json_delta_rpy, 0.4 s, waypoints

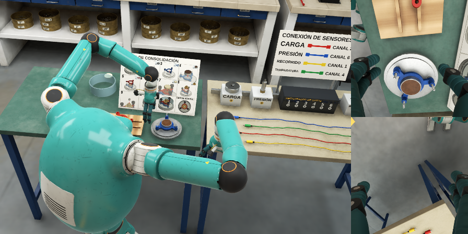R 297 -383 162, 0 0 -100, 0 100 0, 126, tips 0 -75 146, 12 74 147, -12 74 147. L 426 71 99, -2 0 -100, 92 39 -2, 95, tips 0 56 146, 12 -55 147, -12 -55 147. Base. Camera -615 -771 1260, 62 42 -66, 58 -81 4

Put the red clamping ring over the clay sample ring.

{"right": {"position": {"x": -0.1, "y": 0.1, "z": 0.1}, "rotation": {"roll": -0.1, "pitch": 0.0, "yaw": 0.0}, "index": {"index_x": 0.0, "index_y": -0.1, "index_z": 0.0}, "middle": {"middle_x": 0.0, "middle_y": -0.1, "middle_z": 0.0}}, "left": {"position": {"x": -60.9, "y": 122.9, "z": -14.0}, "rotation": {"roll": -0.5, "pitch": -0.1, "yaw": 14.4}, "thumb": {"thumb_x": 0.0, "thumb_y": -0.6, "thumb_z": 0.0}, "index": {"index_x": 0.0, "index_y": -0.4, "index_z": 0.0}, "middle": {"middle_x": 0.0, "middle_y": -0.4, "middle_z": 0.0}}, "base": {"forward": 0.1, "left": 0.0, "turn_left": 0.0}}
